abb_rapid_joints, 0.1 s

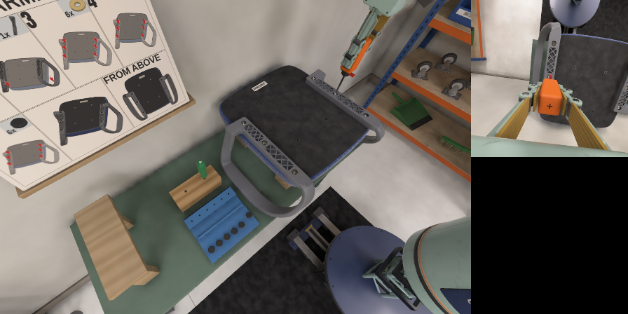R joints 106 31 117 3 28 -18, -152 -665 389, 0 -8 -100, 100 -1 0, 41. Torso joints 155. Base. Camera 544 -409 841, -31 -39 -87, -78 63 -1
MoveAbsJ [106.0,30.9,116.6,3.0,28.0,-18.3], vmax, fine, tool0;
g_MoveTo 41.1;
Set_torso [155.2];
Set_base [0.0,0.0,0.0];

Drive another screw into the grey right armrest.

MoveAbsJ [106.1,31.3,116.6,3.2,27.6,-18.6], vmax, fine, tool0;
g_MoveTo 20.6;
Set_base [0.1,-0.1,0.0];
